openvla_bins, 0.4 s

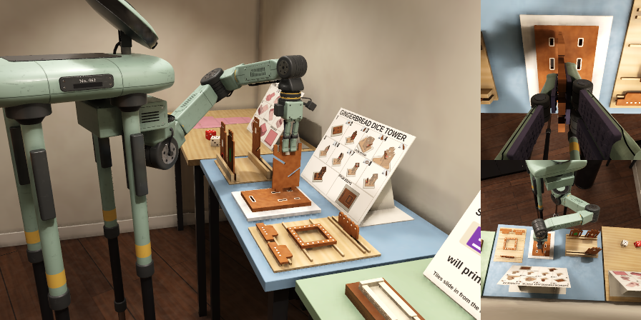R 152 -45 1256, -1 95 32, 27 31 -91, 5. Base. Camera 1418, 1 -95 -32

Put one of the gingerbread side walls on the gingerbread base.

134 143 102 127 129 127 0 128 128 128
